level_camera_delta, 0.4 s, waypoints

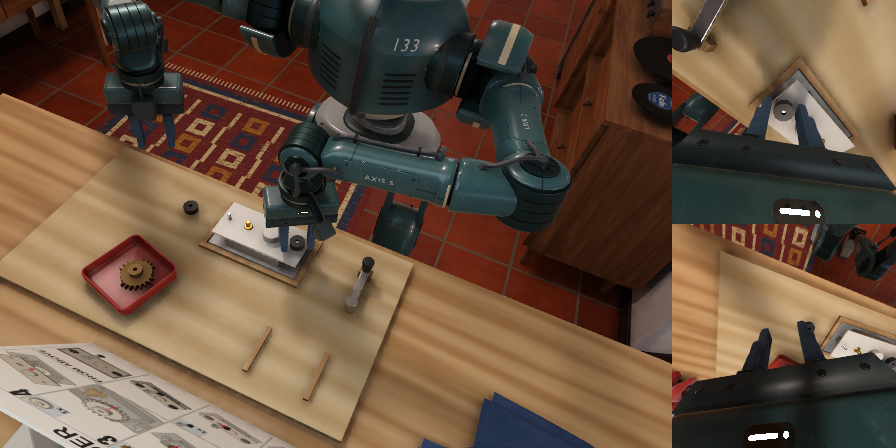R -245 603 657, 0 100 0, 99 0 15, 37. L 8 676 512, 0 100 0, -98 0 -19, 34. Base. Camera 737, 8 77 63, 99 -11 0

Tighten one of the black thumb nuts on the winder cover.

R500500500 L501500500500399500500
